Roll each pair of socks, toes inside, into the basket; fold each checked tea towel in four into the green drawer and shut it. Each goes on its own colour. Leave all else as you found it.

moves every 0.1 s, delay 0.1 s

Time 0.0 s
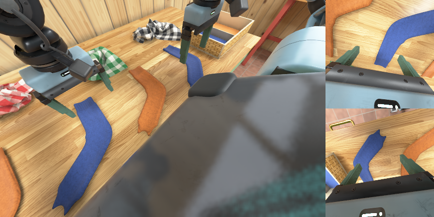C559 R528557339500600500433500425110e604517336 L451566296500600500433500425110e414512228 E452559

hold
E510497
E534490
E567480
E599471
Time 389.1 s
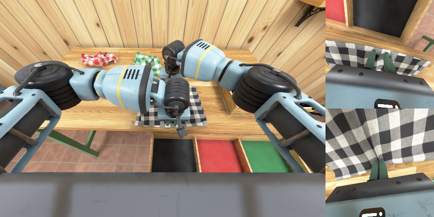C555 R513611360500600503400500503002e564551301 L512610307500599512400500501030e435548301 E500555

L500498501512500499507
L500499501512500499500
L500500501511500500500
L500501500507500500500
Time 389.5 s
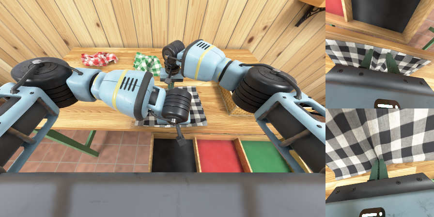C555 R513611360500600504400500503002e564551301 L512610307501596529400500501037e435546302 E500555

L500502500504500500500
hold
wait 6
L500501501
L500502502
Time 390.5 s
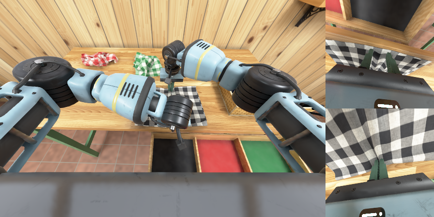C555 R513611360500600503400500503002e564551301 L512610307501594534400500501037e436545302 E500555

L500503502
L500503501
L500504501
hold
L499503501500500500495
hold
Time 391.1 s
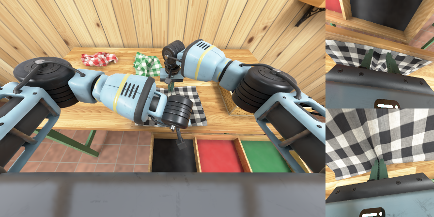C555 R513611360500600504400500503002e564551301 L512610308500594534400500501037e436546302 E500555

hold
hold
L500503501500500500496
hold
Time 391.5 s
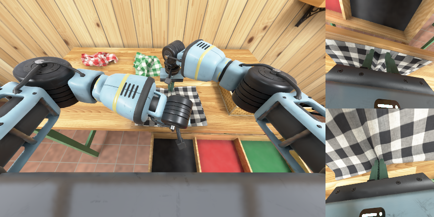C555 R513611360500600504400500503002e564551301 L512610308500594534400500501033e436546302 E500555

hold
hold
L500504501499500500497
hold
L500503500
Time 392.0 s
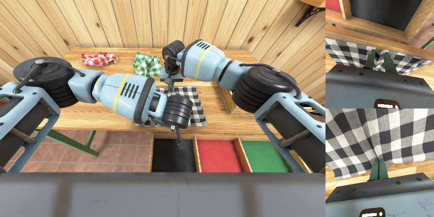C555 R513611360500600504400500503002e564551301 L512610308500594534400500501026e436546302 E500555

hold
L500504500500500500496
hold
hold
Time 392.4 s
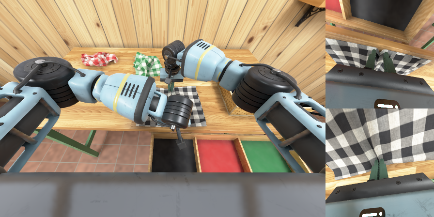C555 R513611360500600504400500503002e564551301 L512610308500594534400500501022e436546302 E500555

L500503500
L500503500500500500496
hold
L499504500
L499504500499500500500
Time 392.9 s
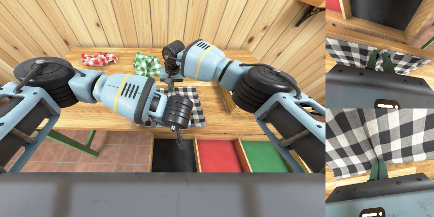C555 R513611360500600504400500503002e564551301 L512610308500594535400500501018e437546302 E500555

L499503500499500500496
hold
L500504501
hold
L500503500500500500496
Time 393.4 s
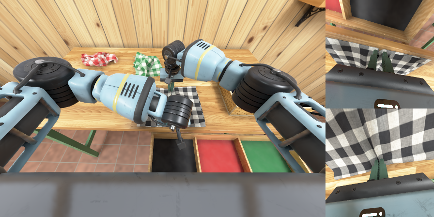C555 R513611360500600504400500503002e564551301 L512610308500594534400500501015e436546302 E500555

hold
hold
L500504500
L500504500499500500497
hold
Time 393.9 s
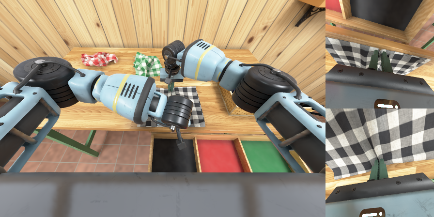C555 R513611360500600504400500503002e564551301 L512610308500594535400500501011e436546302 E500555

hold
hold
L499503500499500500497
hold
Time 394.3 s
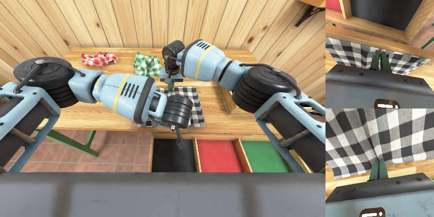C555 R513611360500600504400500503002e564551301 L512610308500594534400500501003e436546302 E500555

L499504500500500500504
hold
L499504500499500501495
hold
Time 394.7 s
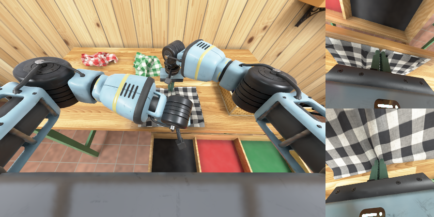C555 R513611360500600504400499503002e564551301 L512610308501594534400500501004e436546302 E500555

hold
L500503500500500500500
hold
L499504500
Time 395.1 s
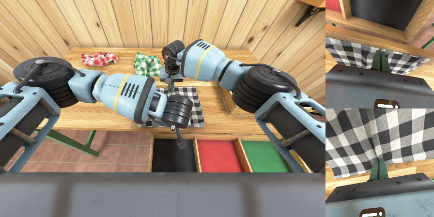C555 R513611360500600504400500503002e564551301 L512610308500594534400500501003e436546302 E500555

hold
hold
R500494501 L499494500498500500500
R500484501 L499484500496500500500
R500477501 L500478501496500500500
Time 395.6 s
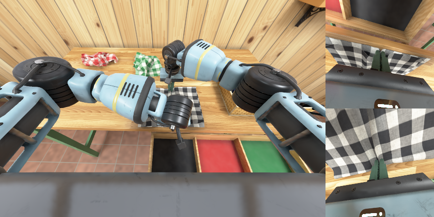C555 R513610360500600503400500503002e564550301 L511609308500594533400500501002e436545301 E500555

R500477500 L500476500497500501500
R501477500 L501476500497500501500
R502477500 L500477501497500500500
R501476501 L500478501497500500500
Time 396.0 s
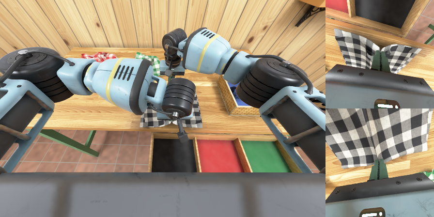C555 R513600360500600504400500503002e565545301 L512599308500596529400500501002e435540302 E500555

R500477500 L500477501497500500500
R500476499 L500477500497500500500
R500476499 L500478500496500500500
R500475501 L501478500496500500500
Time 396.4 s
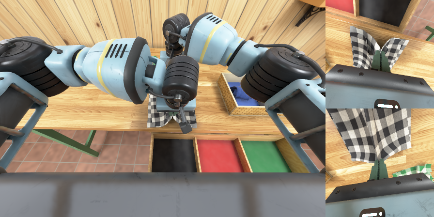C555 R513590360500600503400499503002e566540302 L512589308500597524400500501002e434535301 E500555

R499476501 L500477499497500501500
R499476501 L500476499497500500500
R499476500 L500476499497500500500
R499476500 L500477499497500500500
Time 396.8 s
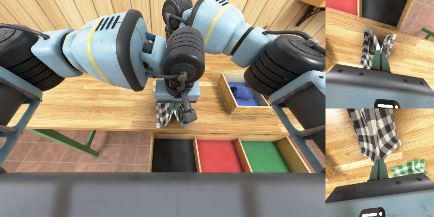C555 R513579360500600503400499503002e564534301 L512579308500598519400500501002e434530301 E500555

R500478500 L500477499497500500500
R500478501 L500476499497500500500
R499479501 L501477499497500501500
R499486500 L501486499
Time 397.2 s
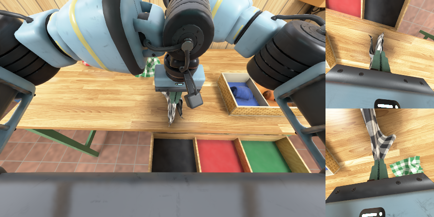C555 R513569360500600503400499503002e562529301 L512569307500599515400500501002e435525300 E500555

hold
L500500500
hold
hold
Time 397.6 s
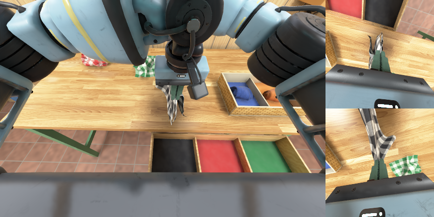C555 R513566360500600503400499503002e561527300 L512565307500599513400499501002e436524300 E500555

hold
hold
hold
hold
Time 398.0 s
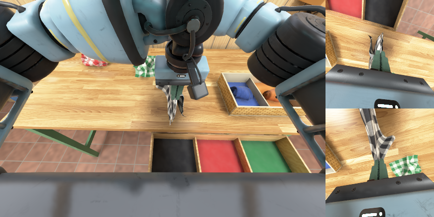C555 R513566360500600503400499503002e561527300 L512565307500599513400499501002e436524300 E500555

hold
hold
hold
hold
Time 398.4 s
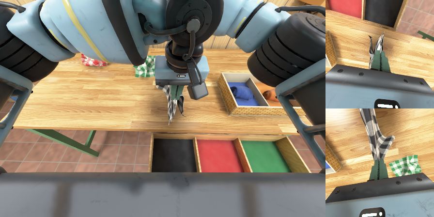C555 R513566360500600503400499503002e561527300 L512565307500599513400499501002e436524300 E500555

hold
B496500500
B486499500
R500499499 B472498500
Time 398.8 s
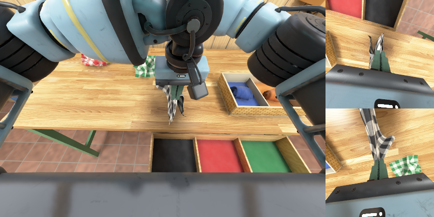C555 R513566360500600503400499503002e561527300 L512565307500599513400499501002e436523300 E500555

B458497499
B448497499
B442496500
B440496500
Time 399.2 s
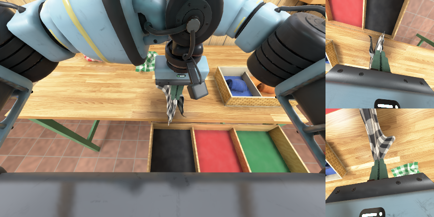C555 R513566360500600503400499503002e561527300 L512565307500599513400499501002e436524300 E500555

B441496499
B445497499
B453497500
B464498500
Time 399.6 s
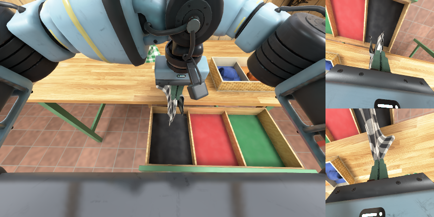C555 R513566361500600504400499503002e561527301 L512565307500599514400499501002e436524301 E500555

B478499500
B491499500
hold
hold
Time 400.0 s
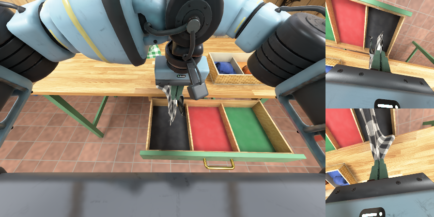C554 R513565361500600504400499503002e561527301 L512565307500599514400499501002e436524301 E500555

hold
hold
L500499499
hold
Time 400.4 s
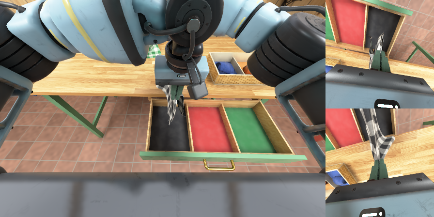C555 R513566360500600503400499503002e561527301 L512565307500599513400499501002e436524300 E500555

hold
R500500500
hold
hold
hold
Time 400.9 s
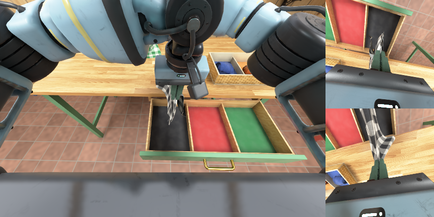C555 R513566360500600503400499503002e561527300 L512565307500599513400499501002e436524300 E500555

hold
hold
hold
R490502494 L490503494
R480504488 L479506489
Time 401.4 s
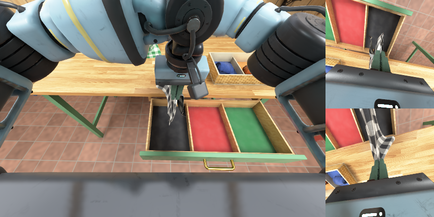C555 R513566360500600503400499503002e561527300 L512565307500599513400499501002e436524300 E500555

R475505486 L474506487
R475506487 L475505487499500500500
R476506487 L477505486
R476506487 L477505485
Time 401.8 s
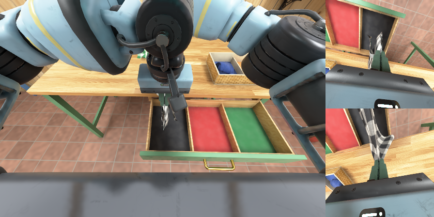C555 R503568355500600504400500503002e558528300 L502567302500599513400500502002e426525299 E500555

R477505486500499500500 L477505485499500500500
R477505485 L477504485
R477506486 L477505485
R478507488 L477507486
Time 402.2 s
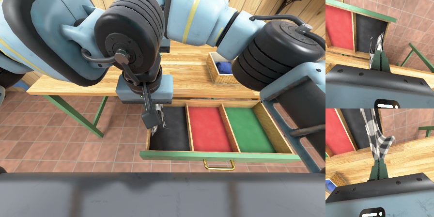C555 R493570349500600503400500502002e552529300 L492570296501599513400500502002e416527298 E500555

R479509490 L478510489499501500500
R479512491 L479513492
R480516494 L480517495
R482519497 L482519497e481509492
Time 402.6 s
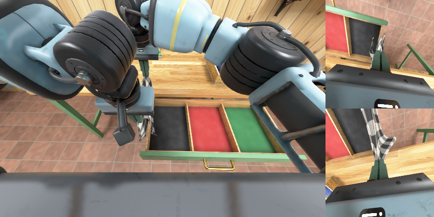C555 R483574344500600503400500502002e546531299 L483574291501599512400500502002e406531294 E500555

R485522499 L485522499
R489524500 L488524500
R493525501 L493526500
R497527502 L497527499
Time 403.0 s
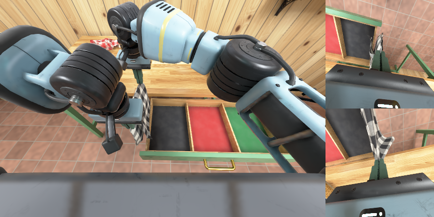C555 R477583343500600503400500502002e540535298 L476583290501599512400500502002e399536291 E500555

R501527502501500500500 L500527498
R504525501 L502527499
R507525499 L506525500
R509524499501500500500 L510523500
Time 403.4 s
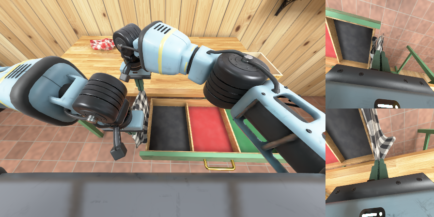C555 R477595343500600504400500502002e540541298 L475595290501599512400500502002e398543291 E500555

R514520500502500500500 L516520500
R518516501502500500500 L520517500
R523516501502500500500 L523516500e525507509
R525516501503500500500 L524516499
